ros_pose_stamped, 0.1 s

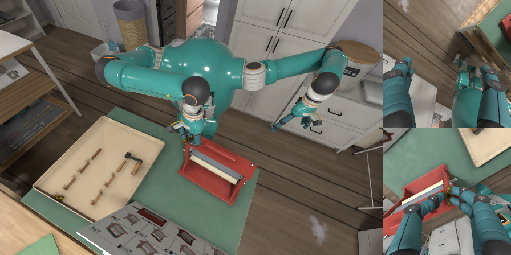R 442 27 243, -3 -4 -100, -69 -72 5, 7, tips 0 -12 145, 12 12 146, -12 11 146. L 240 420 182, 0 0 -100, 42 -91 0, 126, tips 0 75 145, 12 -74 147, -12 -74 147. Base. Camera 777 82 782, -58 -9 -81, -21 98 5
right_pose: {position: {x: 0.4422, y: 0.0275, z: 0.2429}, orientation: {x: 0.928, y: -0.371, z: -0.007, w: 0.022}}
right_gripper: {position: 0.0065}
right_thumb: {thumb_x: 0.0000, thumb_y: -0.0120, thumb_z: 0.1449}
right_index: {index_x: 0.0115, index_y: 0.0120, index_z: 0.1464}
right_middle: {middle_x: -0.0115, middle_y: 0.0112, middle_z: 0.1459}
left_pose: {position: {x: 0.2399, y: 0.4201, z: 0.1820}, orientation: {x: 0.976, y: 0.217, z: 0.000, w: 0.001}}
left_gripper: {position: 0.1261}
left_thumb: {thumb_x: 0.0000, thumb_y: 0.0751, thumb_z: 0.1454}
left_index: {index_x: 0.0115, index_y: -0.0741, index_z: 0.1465}
left_middle: {middle_x: -0.0115, middle_y: -0.0741, middle_z: 0.1465}
base: {forward: 0.0000, left: 0.0000, turn_left: 0.000}

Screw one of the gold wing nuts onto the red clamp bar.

right_pose: {position: {x: 0.4419, y: 0.0274, z: 0.2403}, orientation: {x: 0.928, y: -0.371, z: -0.007, w: 0.022}}
right_gripper: {position: 0.0000}
right_thumb: {thumb_x: 0.0000, thumb_y: -0.0024, thumb_z: 0.1408}
right_index: {index_x: 0.0115, index_y: 0.0029, index_z: 0.1433}
right_middle: {middle_x: -0.0115, middle_y: 0.0042, middle_z: 0.1434}
